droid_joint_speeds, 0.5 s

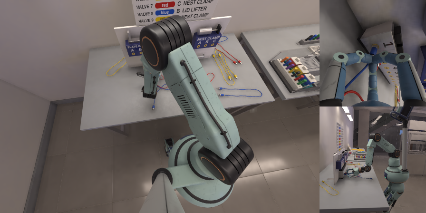R joints -29 48 117 -136 66 -138, 565 160 43, 92 -19 -35, 6 -80 59, 0, tips 0 -8 132, 5 3 132, -7 4 132. Torso joints 285. Base. Head -9 68. Camera 28 201 661, 37 -6 -93, -16 -99 0

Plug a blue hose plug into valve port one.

[0.00, 0.00, -0.01, 0.00, 0.00, 0.00, 0.83, 0.000, -0.025, 0.007, 0.027, 0.014, 0.010, -0.029, 0.017, 0.011, 0.000, 0.000, 0.000, 0.000, 0.00, 0.00]
